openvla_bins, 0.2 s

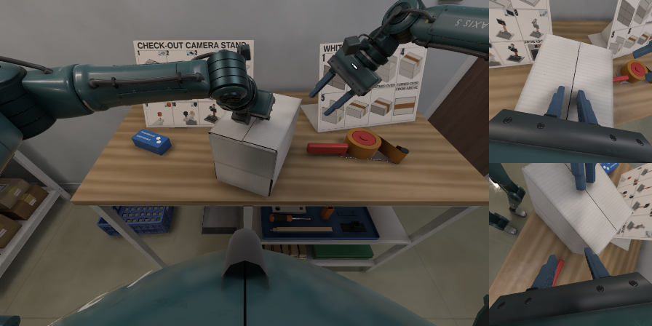R 201 -158 527, -50 53 68, -54 -81 23, 52. L 28 -125 518, 26 4 96, 92 29 -26, 24. Base. Head 0 48. Camera 1355, 0 -67 -74

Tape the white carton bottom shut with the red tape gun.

142 128 132 122 148 131 122 128 128 128 128 128 128 56 128 128 128 128 128
